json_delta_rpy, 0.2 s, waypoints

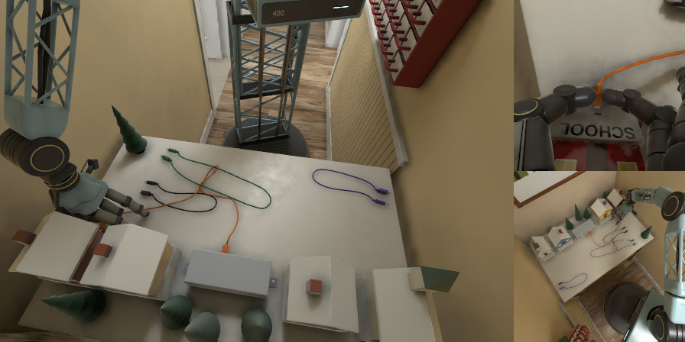R 579 -662 25, 12 -2 -99, 30 95 2, 5, tips 0 -16 159, 30 104 171, 0 12 160, -30 104 171. Base. Camera 923 -321 676, -52 15 -84, 24 97 2

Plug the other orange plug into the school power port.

{"arm": {"position": {"x": 0.5, "y": 0.5, "z": 0.2}, "grip": 0.00, "thumb": {"thumb_x": 0.0, "thumb_y": 10.5, "thumb_z": -6.5}, "index": {"index_x": 0.0, "index_y": -4.0, "index_z": 2.0}, "middle": {"middle_x": 0.0, "middle_y": -16.5, "middle_z": -9.5}, "ring": {"ring_x": 0.0, "ring_y": -4.1, "ring_z": 2.0}}, "base": {"forward": 0.1, "left": 0.0, "turn_left": 0.0}}
